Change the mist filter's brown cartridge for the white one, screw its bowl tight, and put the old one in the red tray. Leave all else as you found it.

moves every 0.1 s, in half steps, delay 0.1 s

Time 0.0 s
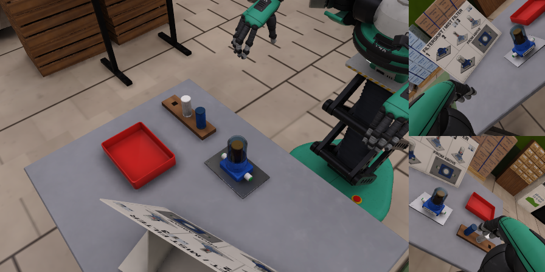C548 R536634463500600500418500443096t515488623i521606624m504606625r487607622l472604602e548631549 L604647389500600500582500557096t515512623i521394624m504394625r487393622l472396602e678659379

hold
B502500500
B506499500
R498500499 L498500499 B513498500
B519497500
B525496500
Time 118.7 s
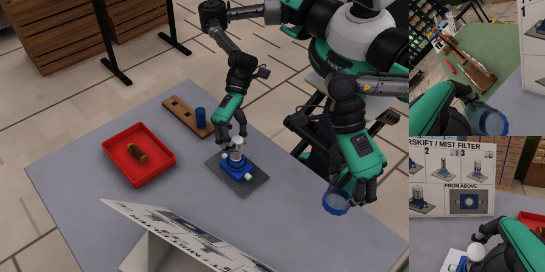C548 R517669401529585457418498442023t512526624i526561625m509567625r490543556l478542551e504640520 L569646349501600500457500590047t515487624i524425625m507426625r490457556l478458550e643595363

R501498498506500500500t510541481m496475488
hold
hold
R500500500501500498500
R501502498503500497500t510542481
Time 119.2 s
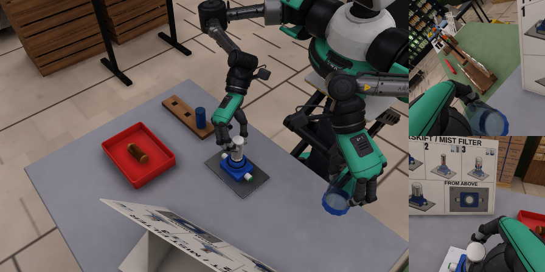C548 R518669401530587460418501442023t514526624i526561625m511567625r490543556l478542551e504639518 L569646349501600500457500590047t515487624i524425625m507426625r490457556l478458550e643595363

R501500498504500495500
R500500500505500497500
R497502500
R500504500
R502506501
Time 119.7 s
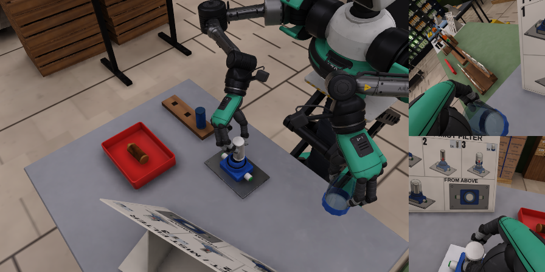C548 R517670401532587463418505442023t519525624i526562625m510565625r490543556l478542551e504638516 L569646349501600500457500590047t515487624i524425625m507426625r490457556l478458550e643595363

R502506501
R500508500
R500510500
R500510500
R500512500t501543480
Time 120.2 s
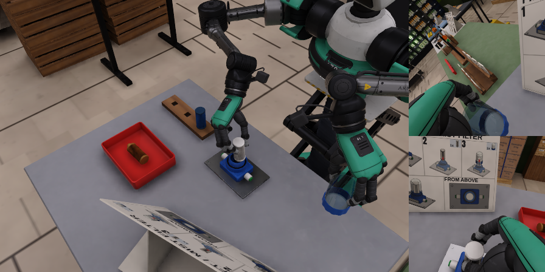C548 R517671401532587462418504442023t522525624i526562625m510564624r490543556l478542551e504639517 L569646349501600500457500590047t515487624i524425625m507426625r490457556l478458550e643595363

hold
R500510500m495480490
hold
hold
R500508500t498536485i496484493m499484493
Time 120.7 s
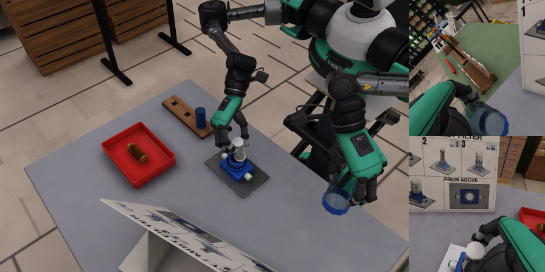C548 R517671401532587462418504442022t522525624i525562625m506563624r490543556l478542551e504639517 L570646349501600500457500590047t515487624i524425625m507426625r490457556l478458550e643595363

Rt496531489i497486495m500487495
R501504498t495527491i497488496m500489496
R501500498t495524493i498489497m500490497
R501498498t495522493i498490497m500491497
R502498501t496521494i499491497
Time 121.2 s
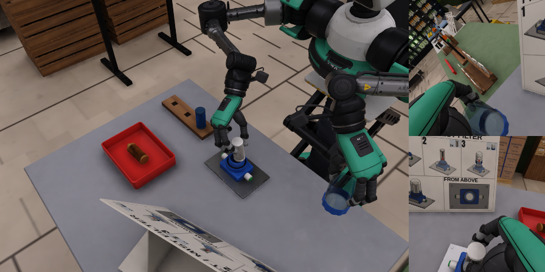C548 R517671401532587462418505442024t518525624i524563625m505565625r490543556l478542551e504639517 L569646349501600500457500590047t515487624i524425625m507426625r490457556l478458550e643595363

R502498501t497520494
Rt499519495i499492497
Rt499518495i498493498m500490496
hold
R500498500
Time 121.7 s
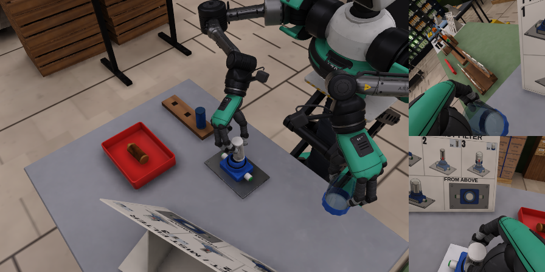C548 R517671401532587462418505442024t515525624i524562625m505566625r490543556l478542551e504639517 L569646349501600500457500590047t515487624i524425625m507426625r490457556l478458550e643595363

R500496500t500517496
R500494500
R499496502499500502500
R499498502499500504500
R502498501499500507500
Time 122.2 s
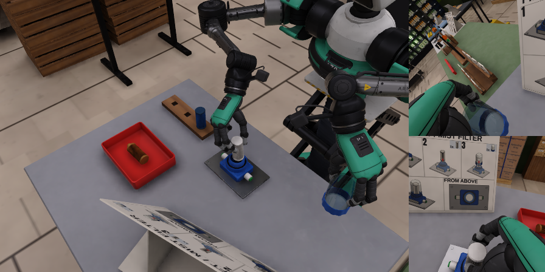C548 R517670401531587462418504442024t515525624i524562625m505566625r490543556l478542551e504639517 L569646349501600500457500590047t515487624i524425625m507426625r490457556l478458550e643595363

R503498500498500509500
R503500500498500509500
R503500500499500510500
R503498500499500507500
R503498500499500504500
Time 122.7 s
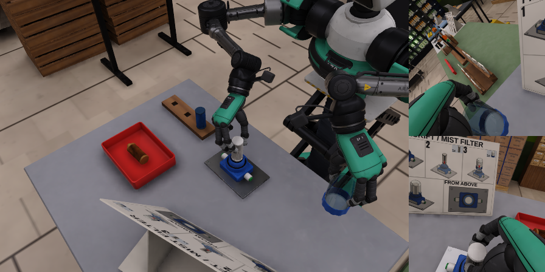C548 R518670401524589461418497442024t515525624i524562625m505566625r490543556l478542551e504638517 L569646349501600500457500590047t515487624i524425625m507426625r490457556l478458550e643595363

R500498500499500504500
hold
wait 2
R499502502
R499504502
R500506503
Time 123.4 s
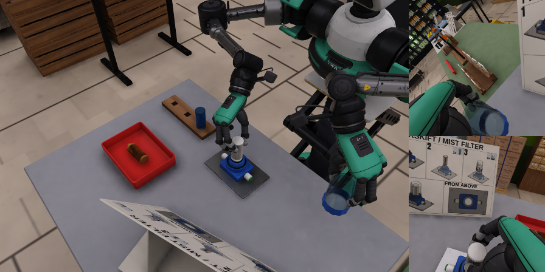C548 R517670401522589460418495442024t515525624i524562625m505566625r490543556l478542551e504638516 L569646349501600500457500590047t515487624i524425625m507426625r490457556l478458550e643595363

R502508501
R500508500
R498508499
hold
R500504500
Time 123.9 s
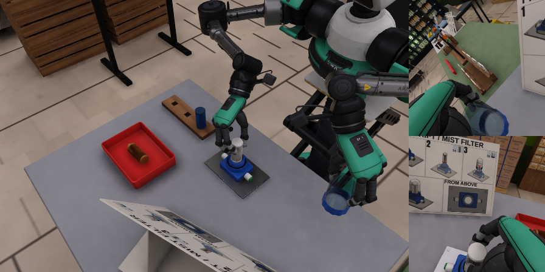C548 R517672401522589460418495442024t515525624i524562625m505566625r490543556l478542551e504639517 L569646349501600500457500590047t515487624i524425625m507426625r490457556l478458550e643595363

hold
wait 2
Rt500525492i498489496m500487494r500500501
R500500500t501530489i498487495m500484493
R500502500t501531489i498486495m500483493
R500504500
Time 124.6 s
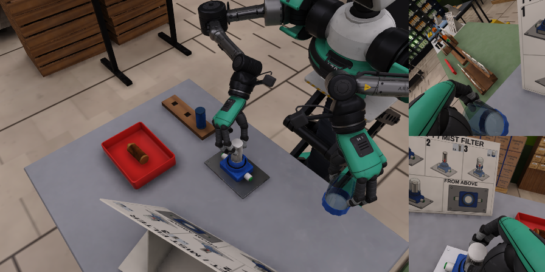C548 R517673401522589460418495442023t515525624i524562625m505566625r490543556l478542551e504640517 L569646349501600500457500590047t515487624i524425625m507426625r490457556l478458550e643595363

R500506500r500500499
R500506500
R500504500
R500504500
hold
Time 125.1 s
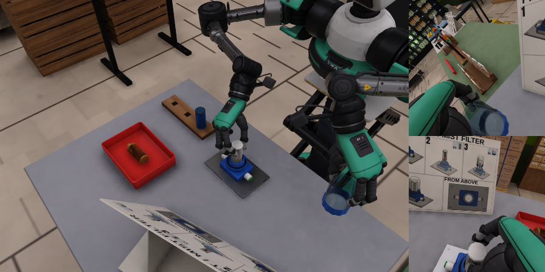C548 R517674401522589460418495442023t515525624i525562625m505566625r490543556l478542551e504640517 L569646349501600500457500590047t515487624i524425625m507426625r490457556l478458550e643595363

R500504500
R500506500
R500508500
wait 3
R500508500
hold
R502510501
hold
hold
R500508500
R500506500
R500504500
R502502501
R502500501
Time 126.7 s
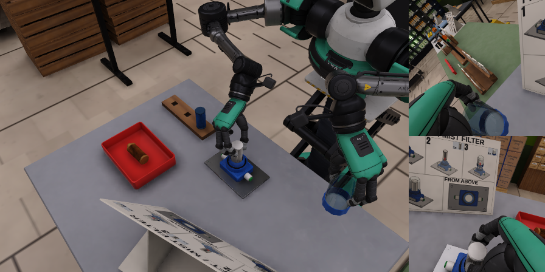C548 R517674401522589460418494442023t515526624i525562625m506566625r490543556l478542551e504641517 L569646349501600500457500590047t515487624i524425625m507426625r490457556l478458550e643595363

R502498501
R500496500
hold
hold
hold
R502498501
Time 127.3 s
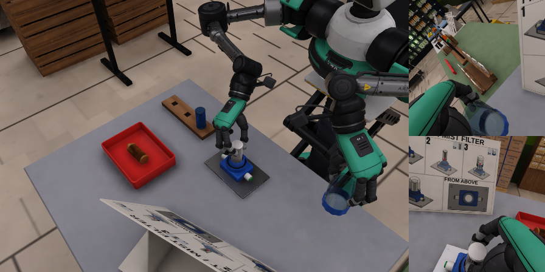C548 R517674401522589460418495442023t515526624i525562625m506566625r490543556l478542551e504640517 L569646349501600500457500590047t515487624i524425625m507426625r490457556l478458550e643595363

Rt502528490m500484493
Rt501525492i497488496m500485494
R501498498t501523493i497489497m500487495
Rt501521494i498490497
R501496498t501520495i498490497m500488496
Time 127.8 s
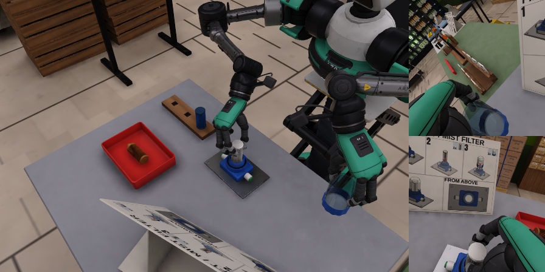C548 R518673401522589460418495442024t515525624i524562626m506566625r490543556l478542551e504640517 L569646349501600500457500590047t515487624i524425625m507426625r490457556l478458550e643595363

Ri498491497
Rt501520495
Rt501519495
Ri499492497
Rm500489496
R500498500
R500496500
R500492500
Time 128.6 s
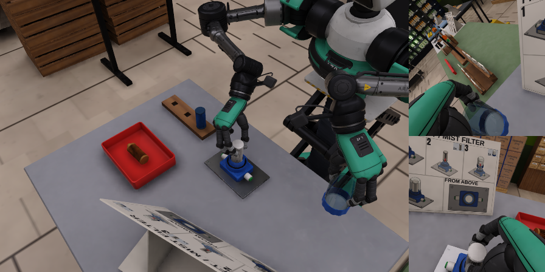C548 R518673401522589460418495442024t514525624i524562625m506566625r490543556l478542551e504640516 L569646349501600500457500590047t515487624i524425625m507426625r490457556l478458550e643595363

R502490501
R502490501
R499492502
R500494500
R500494500
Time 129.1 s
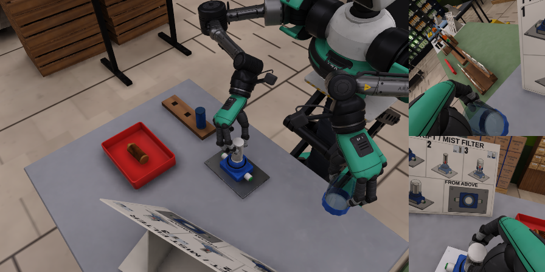C548 R518671401522589460418495442024t514525624i524562625m506566625r490543556l478542551e504639516 L569646349501600500457500590047t515487624i524425625m507426625r490457556l478458550e643595363

hold
Rt502518495
hold
hold
R500498500501500498500
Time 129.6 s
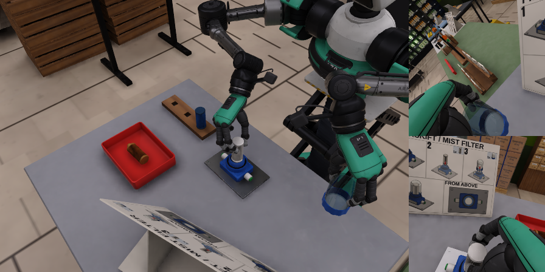C548 R518670401522589460418495442024t515524624i524562625m506566625r490543556l478542551e504639516 L569646349501600500457500590047t515487624i524425625m507426625r490457556l478458550e643595363

R500498500503500500500
R498498499504500501500
R498498499506500500500
R500498500504500498500
R500498500503500500500
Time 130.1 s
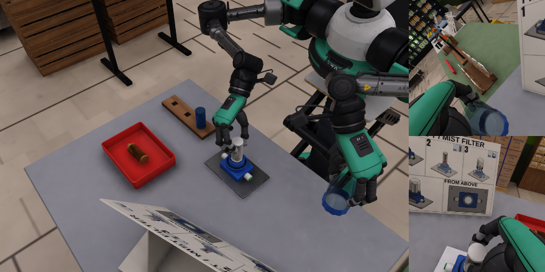C548 R517670400522590463418497442024t515524624i524562625m506566625r490543556l478542551e504638515 L569646349501600500457500590047t515487624i524425625m507426625r490457556l478458550e643595363

hold
hold
hold
R502502501
R502504501
R502506501
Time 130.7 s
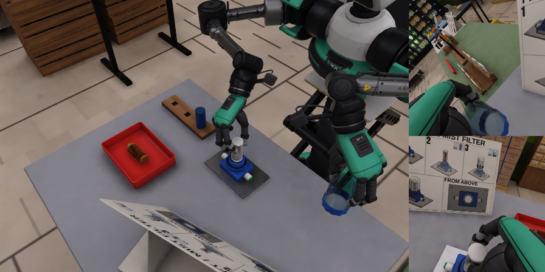C548 R517671401522591464418497442024t515524624i524562625m506566625r490543556l478542551e504638514 L569646349501600500457500590047t515487624i524425625m507426625r490457556l478458550e643595363

R502506501
R503506500e500496500
R501506498
R500506500
R499506502
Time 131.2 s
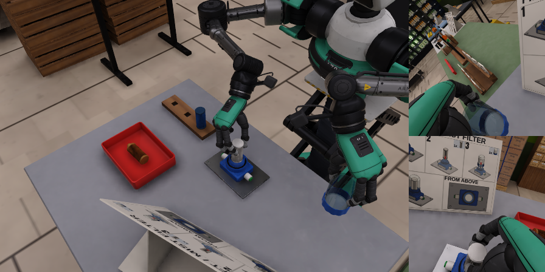C548 R518672400522591464418497442024t515524624i524562625m506566625r490543556l478542551e504638514 L569646349501600500457500590047t515487624i524425625m507426625r490457556l478458550e643595363

hold
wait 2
R503500500t503529491i498488496m499484493r500500501
R503502500t505541482i497482493m499478489
R502504501i496481493
R499504502t505541481i496480492m499477488r500500499
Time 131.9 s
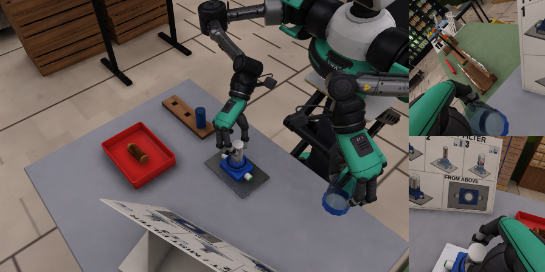C548 R518673400522591464418497442023t515525624i524561625m506566625r490543556l478542551e504638515 L569646349501600500457500590047t515487624i524425625m507426625r490457556l478458550e643595363

R499504502
hold
R502504501
R502506501
R500508500
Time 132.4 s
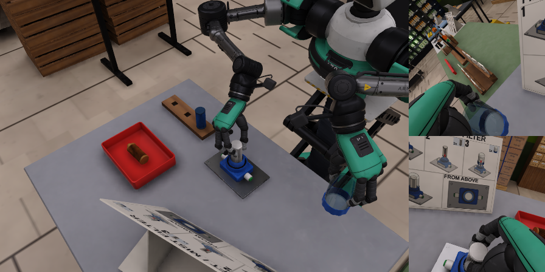C548 R517674401522591464418497442021t517527624i524561625m503565625r490543556l478542551e504639515 L569646349501600500457500590047t515487624i524425625m507426625r490457556l478458550e643595363

R500510500501500498500t502539482m502477489
R500512500
R502514501
R502516501t499539482m506477489
R502516501
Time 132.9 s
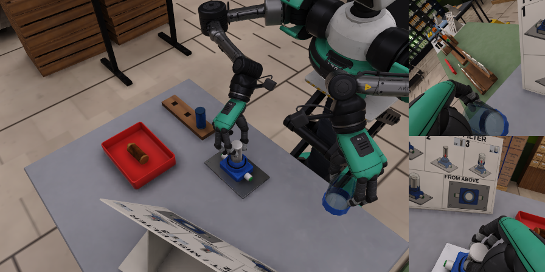C548 R517674400522590464419496442019t519527624i524560625m499563623r490543556l478542551e504639515 L570646349501600500457500590047t515487624i524425625m507426625r490457556l478458550e643595363

R502516501
Rt497540482m501479491
hold
hold
R500514500t498530488i497486494m503481492
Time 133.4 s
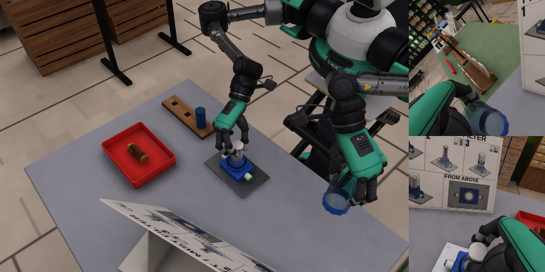C548 R518675400522590464419497442020t518527624i524560625m502564624r490543556l478542551e504639515 L570646349501600500457500590047t515487624i524425625m507426625r490457556l478458550e643595363

R499512502t499511497i499495498m502494498
R500510500t501499500i500501500m501500500
R500508500t500499500i500502500m500501500
R500506500t500499500i500502500m500501500
Rt499499500i500502500m500502500
Rt499496500i500507500m500506501r500499501l500499501
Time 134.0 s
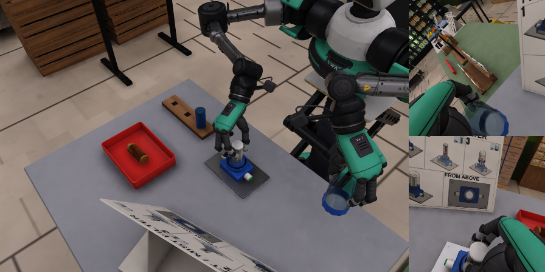C548 R518676400523591464419498442025t519524624i525562625m503567624r490543556l478542551e504639515 L569647349501600500457500590047t515487624i524425625m507426625r490457556l478458550e643595363

Rt497490500i500514500m501514501r500499502l500500503
R500498500t497486500i499518500m502518501r500498506l500499504
Rt497486500i499518500m503517501r500499504l501498506
Rm503509500r500497504
Rt499496500m502502500r500498503l500499502
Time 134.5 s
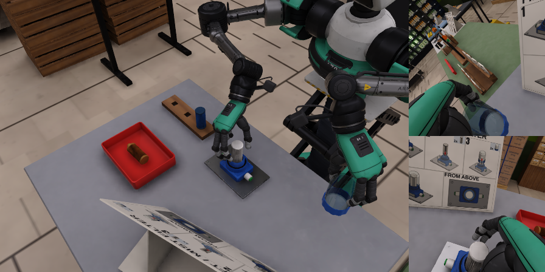C548 R517675400523591464418498442061t516509624i524583625m505587625r490541561l478540556e504639515 L569646349501600500457500590047t515487624i524425625m507426625r490457556l478458550e643595363

Rr500499503l500500502
hold
R500496503m500499500
R496478510r500501501l501499501
R490460520r500501501
R482448530498500499500r500501501
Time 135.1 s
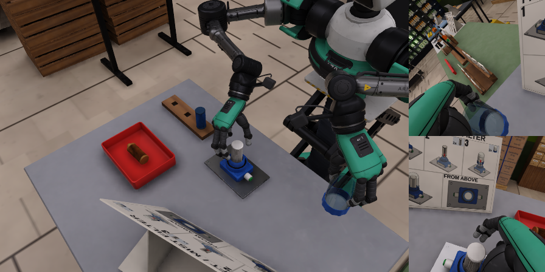C548 R517673402523591464418498442065t515507624i524586625m506587625r490540565l479539559e504638515 L569647349501600500457500590047t515487624i524425625m507426625r490457556l478458550e643595363

R476446540497500497500r500500501
R472446553492500493500
R471448563491500489500
R472458571489500488500
R475468577488500489500
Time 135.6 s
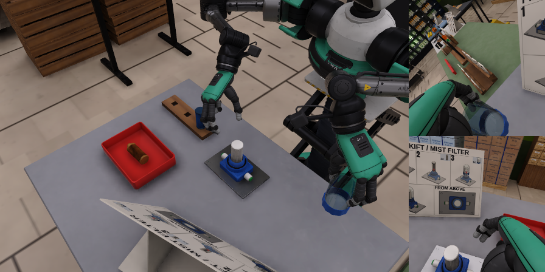C548 R510659414527587459418499443065t515507624i524586625m506587625r491540566l479539560e505634530 L569646349501600500457500590047t515487624i524425625m507426625r490457556l478458550e643595363

R481476579489500491500
R485480580491500492500
R486488583492500493500
R486490583492498493500
R487492582492498493500
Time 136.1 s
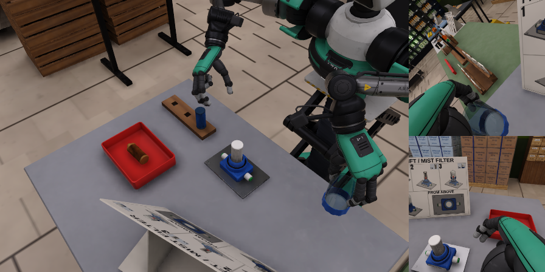C548 R505653436533581451418500443065t515507624i524586625m506587625r491540566l479539560e514634554 L569646349501600500457500590047t515487624i524425625m507426625r490457556l478458550e643595363

R487494579493500496500
R489496567494500498500
R491496553495500496500
R493496529
R496498510
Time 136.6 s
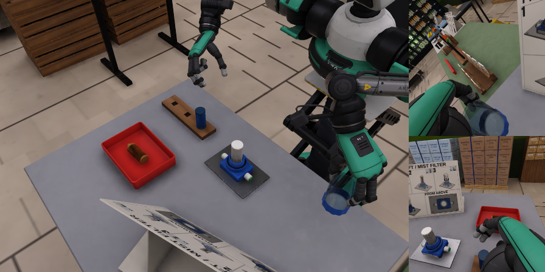C548 R502652453536576447418499443065t515507624i524586625m506587625r491540566l479539560e529631572 L569646349501600500457500590047t515487624i524425625m507426625r490457556l478458550e643595363

hold
hold
L484498518
L467498538
L454496550e449478519
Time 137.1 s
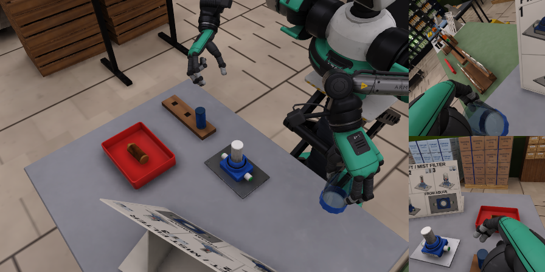C548 R502651453536577447418499443065t515507624i524586625m506587625r491540566l479539560e530630573 L567646352501600500457500590047t515487624i524425625m507426625r490457556l478458550e641595363

L447496554
L442496560
L439494563
L439496566e430482534
L439498566
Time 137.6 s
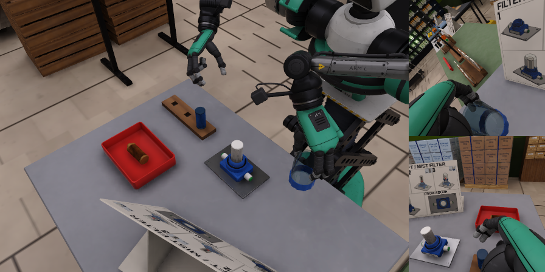C548 R501651453536577447418500443065t515507624i524586625m506587625r491540566l479539560e530631573 L552646367501600500457501590047t515487624i524425625m507426625r490457556l478458550e624590368

L436500566500500503500
L435502565e431494546
L436498564e436482561
L439498563
L440498565e439502558
